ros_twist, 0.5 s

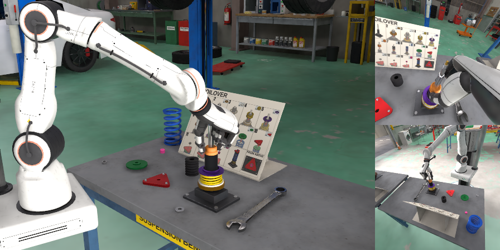R 563 -138 909, 3 35 -93, 100 -9 0, 24, tips 21 34 177, 22 94 178, 10 64 90, -14 59 80, -31 59 73. Camera -114 -1214 1391, 46 83 -31, 87 -49 -2

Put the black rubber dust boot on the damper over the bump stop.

twist: {linear: {x: 0.000, y: 0.000, z: 0.000}, angular: {x: 0.00, y: 0.00, z: 0.00}}
gripper: {position: 0.037}
thumb: {thumb_x: 0.000, thumb_y: -0.012, thumb_z: 0.000}
index: {index_x: 0.000, index_y: 0.018, index_z: 0.000}
middle: {middle_x: -0.002, middle_y: -0.002, middle_z: 0.027}
ring: {ring_x: 0.000, ring_y: -0.005, ring_z: 0.018}
little: {little_x: 0.003, little_y: -0.006, little_z: 0.017}
